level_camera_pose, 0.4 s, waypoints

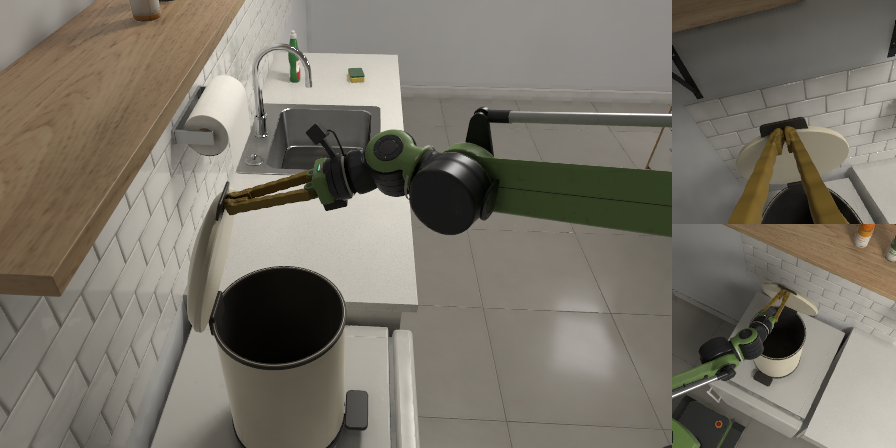R -156 502 680, -95 32 6, 6 0 100, 0. Camera 1097, 0 63 78, 100 0 0
R461626420405532506506500600000

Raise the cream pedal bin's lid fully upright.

R449623421405531506506500600000
